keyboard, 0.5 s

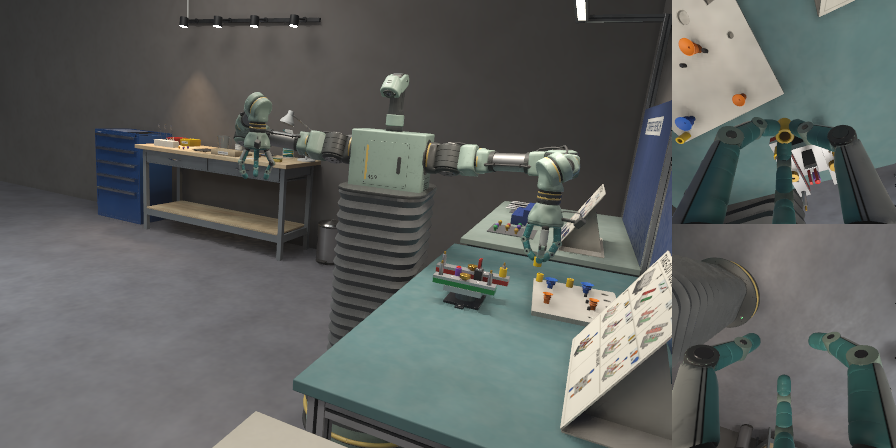R -268 244 1745, 0 100 0, -94 0 35, 63, tips 0 -39 147, 34 20 147, -34 20 147. L 577 346 1276, 1 100 0, -33 0 -94, 14, tips 0 15 145, 12 -7 145, -14 -8 145. Base. Camera 513, 2 23 97, 100 -7 0

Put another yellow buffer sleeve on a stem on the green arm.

R> x1 L> a89 f1 x14 thumb 0 1 0 index 1 -1 1 middle -1 -1 1
